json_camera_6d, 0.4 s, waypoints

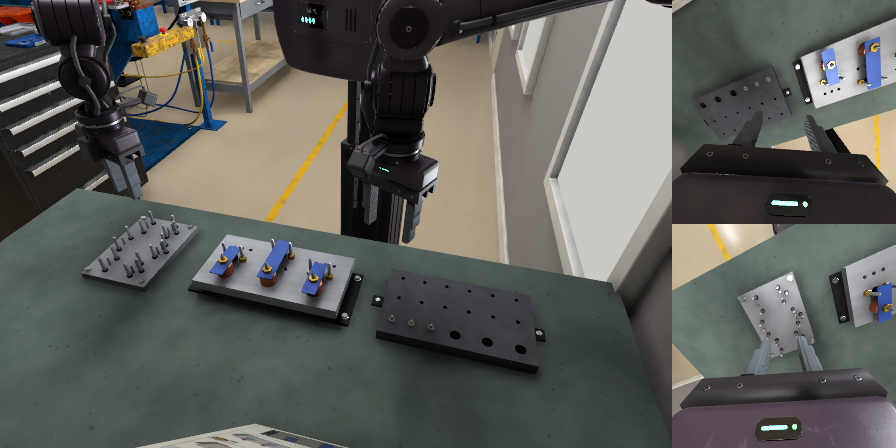R -385 -67 755, 0 79 61, 84 33 -43, 38. L 81 0 624, 0 79 61, -75 -40 53, 60. Base. Camera 571, 0 -79 -61
{"right": {"position": [-0.385, -0.067, 0.755], "rotation": [0.546, -0.515, 0.660, 0.838, 0.334, -0.432], "gripper": 0.038}, "left": {"position": [0.081, 0.000, 0.624], "rotation": [-0.663, 0.460, -0.590, -0.748, -0.405, 0.525], "gripper": 0.060}, "base": [0.000, 0.000, 0.000]}

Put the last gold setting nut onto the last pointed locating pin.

{"right": {"position": [-0.386, -0.067, 0.756], "rotation": [0.539, -0.517, 0.664, 0.842, 0.331, -0.426], "gripper": 0.038}, "left": {"position": [0.083, -0.001, 0.623], "rotation": [-0.665, 0.461, -0.588, -0.747, -0.405, 0.528], "gripper": 0.060}, "base": [0.001, 0.000, 0.000]}
